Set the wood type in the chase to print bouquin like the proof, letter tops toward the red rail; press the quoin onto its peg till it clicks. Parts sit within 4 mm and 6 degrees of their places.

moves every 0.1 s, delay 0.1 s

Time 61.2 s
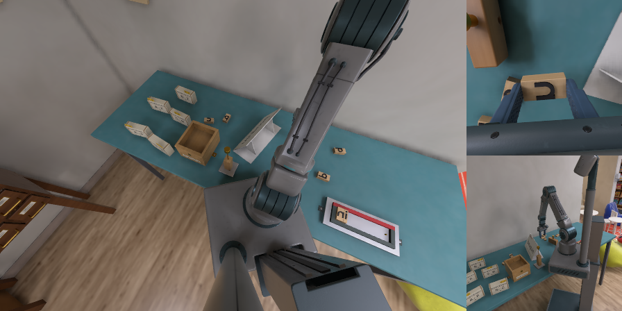C564 R583665366500600501404499528055e552536327 E488563

R524470442500477500500
R524483440499476500500
R523494441499476500500
R524500441499476500500
R525500441499476500500
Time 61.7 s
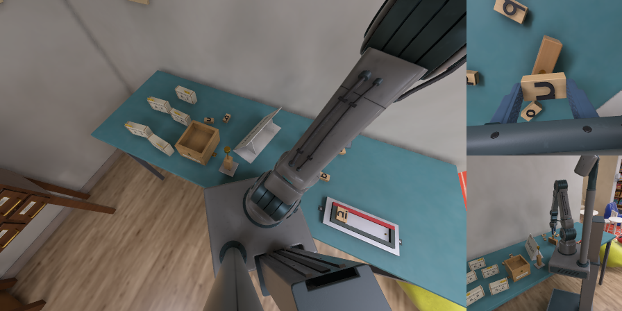C564 R595654335499600501401499486055e555524303 E488563

R525499441500476500500
R523500441500475500500
R523500441498475500500
R523502441497476501500
R524508440496476502500
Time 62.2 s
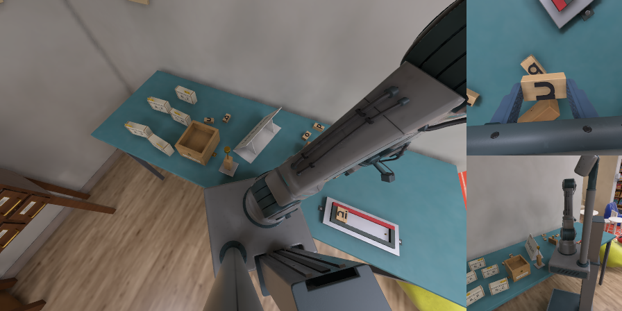C564 R608654304498600499417498444055e560523288 E488563

R525515439496475502500
R526523439497476502500
R524530440497477503500
R520533449497481503500
R515530463497485502500
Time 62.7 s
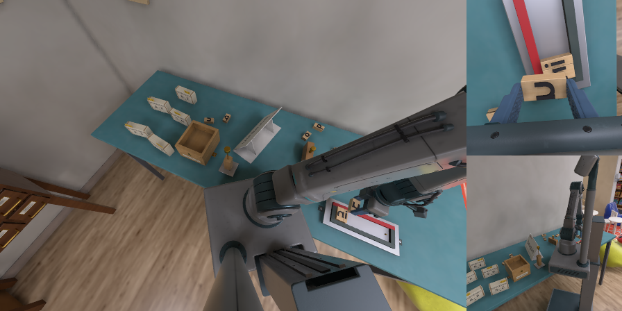C563 R621665271495600493449491415055e576529277 E488563

R508521479496491501500
R503511491496496501500
R501504498
hold
hold
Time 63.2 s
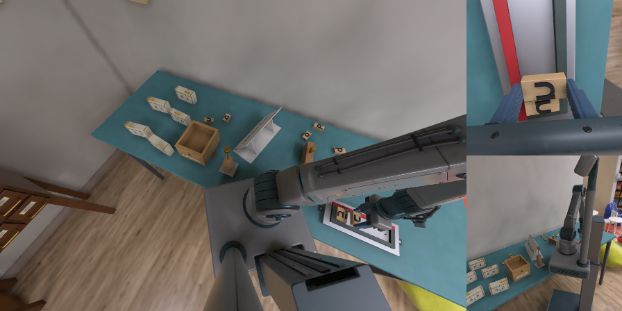C564 R624673263493599487459486410055e587536274 E488563

hold
hold
hold
R500505501
R501511502
R502512502
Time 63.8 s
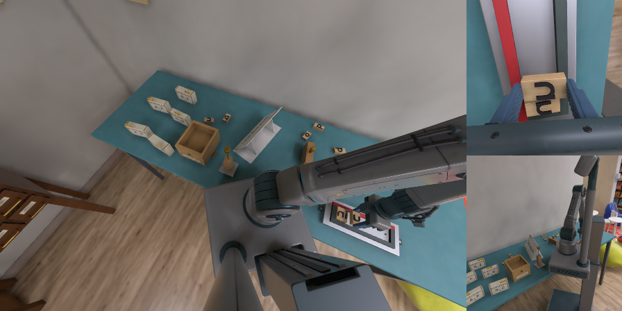C564 R624675263493599487459486410055e588537275 E488563

R501509501
R501505502
R501503504501500499500
R501505502507500497500
R501507501513500494500
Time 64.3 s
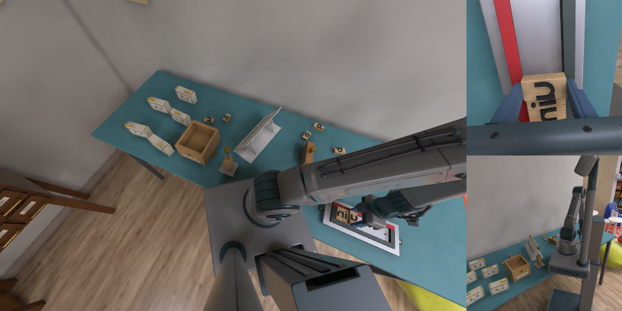C564 R624679264494599488459487410055e591540276 E488563

R501507500510500495500
R500505500504500498500
R498503501
R497502501
R495502502
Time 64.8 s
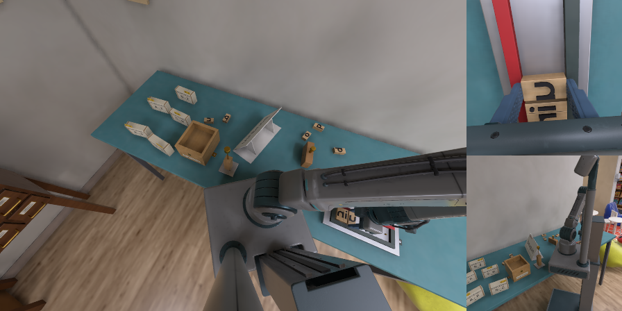C564 R624681264500600500458499409055e591540264 E488563

R494502502
hold
hold
R497502501500500501521
hold
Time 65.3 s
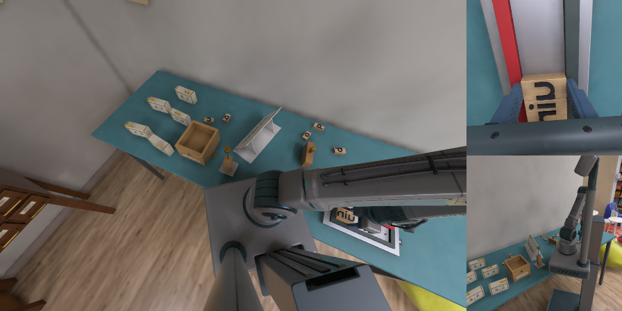C564 R623681264500600500458500409055e590540264 E488563

hold
hold
R500499500
R501492500500500500500
R503484501500501500500
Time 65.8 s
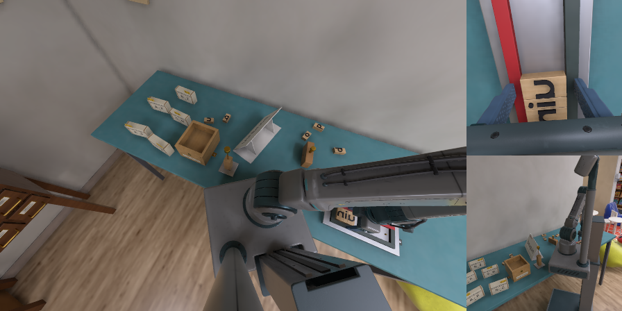C564 R623681264499600500458499409076e590540264 E488563

R502476504500506500500
R503474508500512500500
R504482516500524500500
R505493524500536500500
R506499531500543500500
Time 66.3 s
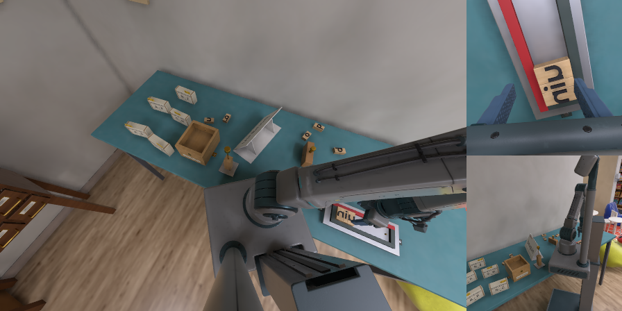C563 R625670270500600500436500423076e583534268 E488563

R506501533500547500500
R506500533500549500500
R507500534500549500500
R507499534500548500500
R507500532500548500500
